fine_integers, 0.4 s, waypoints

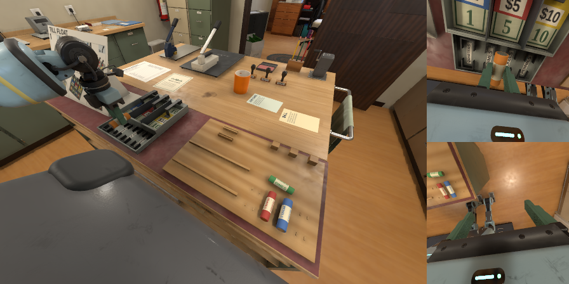R 322 -288 258, 0 0 -100, 0 -100 0, 110. L 353 537 69, 0 -1 -100, 0 -100 1, 24. Base. Head 32 49. Camera 190 41 400, 56 35 -75, 52 -85 0
32189,-28807,25785,31414,-3,19,11000,35311,53652,6863,31336,-30,-15,2418,0,0,0,5510,8505

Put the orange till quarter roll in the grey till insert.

32210,-28820,25748,31413,-5,15,11000,35164,59681,6246,31374,-21,-1,13,-4,2,0,5490,8503
